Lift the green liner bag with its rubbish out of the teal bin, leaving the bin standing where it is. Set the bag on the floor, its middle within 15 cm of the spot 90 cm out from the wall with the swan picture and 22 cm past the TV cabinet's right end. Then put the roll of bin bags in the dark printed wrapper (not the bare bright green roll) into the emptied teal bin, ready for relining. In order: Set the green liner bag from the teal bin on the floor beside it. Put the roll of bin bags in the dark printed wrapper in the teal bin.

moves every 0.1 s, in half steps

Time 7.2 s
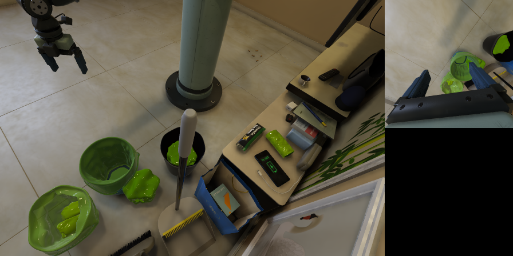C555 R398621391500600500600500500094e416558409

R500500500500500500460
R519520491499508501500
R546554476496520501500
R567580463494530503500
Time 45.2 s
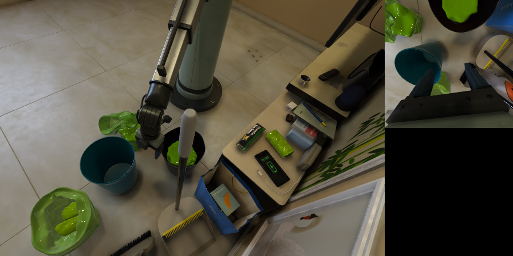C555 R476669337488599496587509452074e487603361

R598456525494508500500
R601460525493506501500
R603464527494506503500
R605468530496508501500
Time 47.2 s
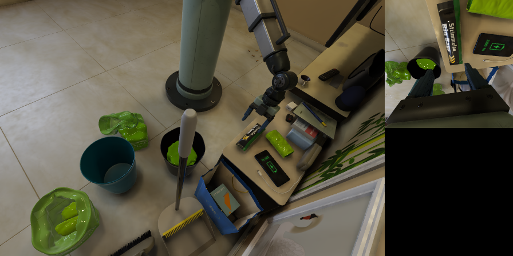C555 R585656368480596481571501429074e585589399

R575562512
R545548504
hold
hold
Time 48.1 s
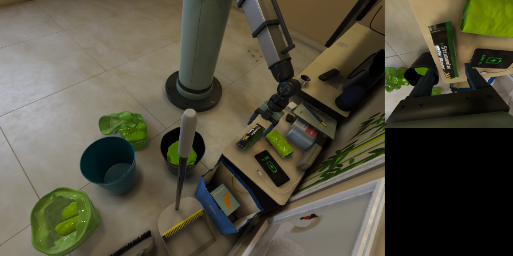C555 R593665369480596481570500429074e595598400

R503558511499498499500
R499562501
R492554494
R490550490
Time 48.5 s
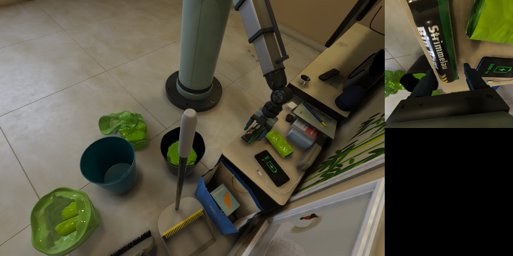C555 R592677370481596480571499430070e594608400

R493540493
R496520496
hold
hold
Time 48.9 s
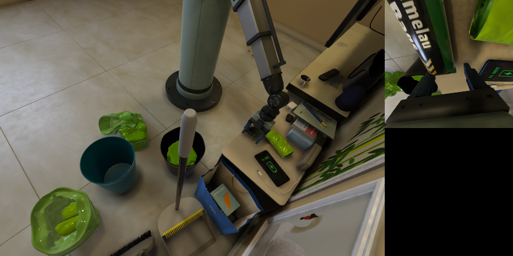C555 R592681369481596480571499430070e593613399

R500500500
R504500507500500500490
R509500521501498501500
R519500534
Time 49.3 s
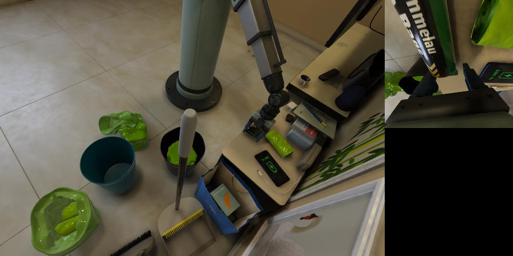C555 R593681371481596480572500430061e594613401

R527500540500498500500
R534500539
R537500539
R530500529
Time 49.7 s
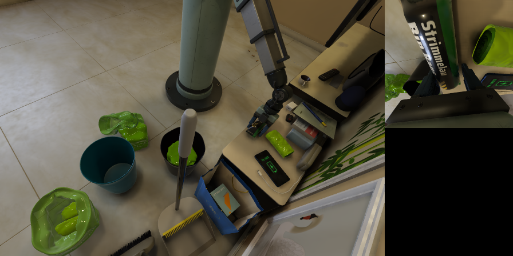C555 R599681378481596480572500431060e599612408

R515500516
R504500504
hold
hold
R501500504501500499506
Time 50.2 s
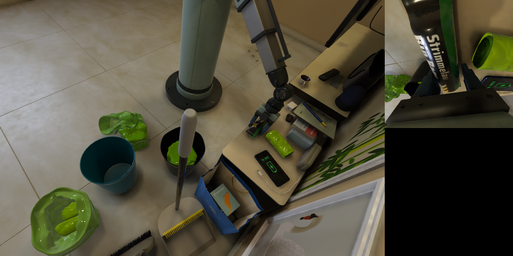C555 R601681381481596480572500431060e601612410

R504498510
R507498513
R507498513
R512500516
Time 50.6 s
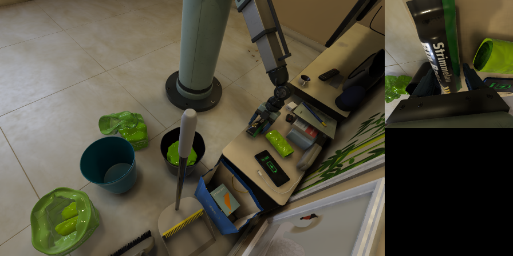C555 R602681383481596481572500430066e602612412

R519500520
R523500525
R522500523
R514500514
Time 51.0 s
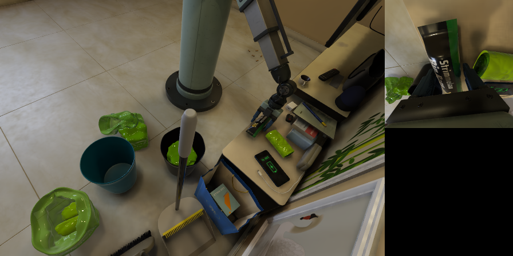C555 R607681388481596480572500431066e605612416

R506500506
R501500501
hold
R500500500500500500460
R500500500500500500460
R500500500500500500460
hold
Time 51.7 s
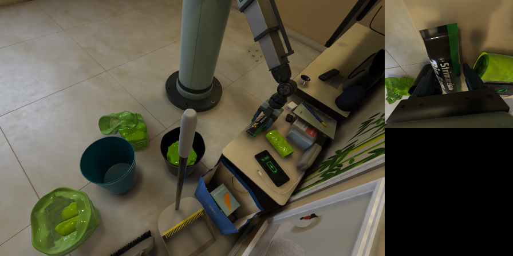C555 R607681388481596481572500430066e606612416

hold
R500500500500500500460
R500500500500500500460
R500500500500500500490
R500500500500500500490
R500500500500500500490
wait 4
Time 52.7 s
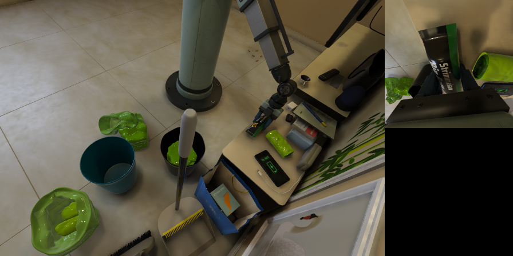C555 R607681388481596481572500431050e606612416

R500462500
R499426499
R493404498
R482410495
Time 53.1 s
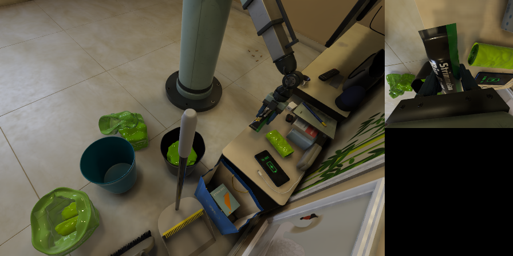C555 R606667388481596481572500431050e605601417

R452430487503502497500
R420454480506504494500
R399482475506504494500
R390494472504504493500
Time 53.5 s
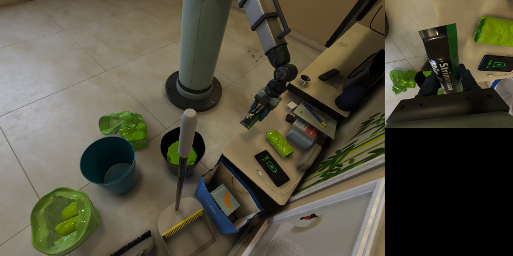C555 R590659384485598484570500429050e591591413

R390500472504506493500
R390502472506506494500
R392502473506504494500
R392502473506504494500
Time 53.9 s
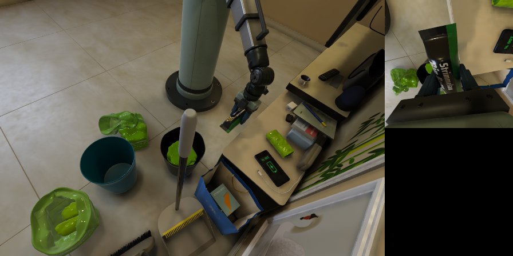C555 R567660378490599489568499427050e569591406

R392500473506506494500
R390500472506506494500
R389502470504504493500
R389502470504504493500
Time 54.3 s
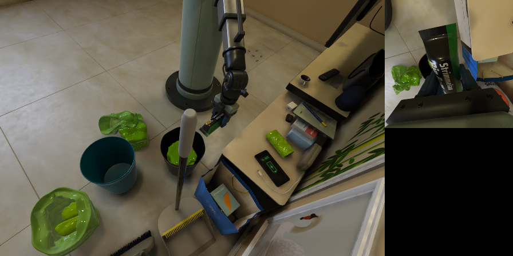C555 R544660372495600493565498424050e548591399

R392500473506506494500
R392500473506506494500
R389502470506504494500
R392502473506504494500
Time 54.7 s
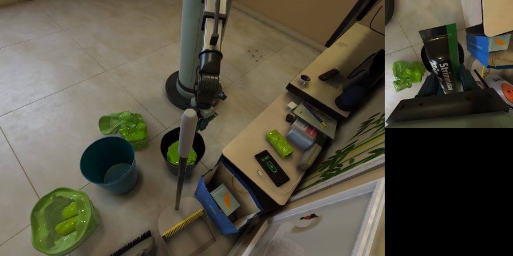C555 R524660367499600497563498422050e526592391

R392502473506506494500
R390500472504506493500
R392500470504504493500
R390500472506504494500
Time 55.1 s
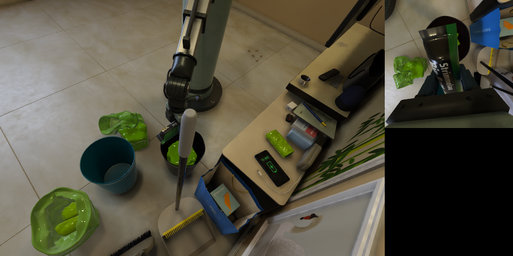C555 R499661361505600501560498420050e504593384

R392502473506504494500
R390502472506506494500
R392502470506506494500
R392500470507504493500
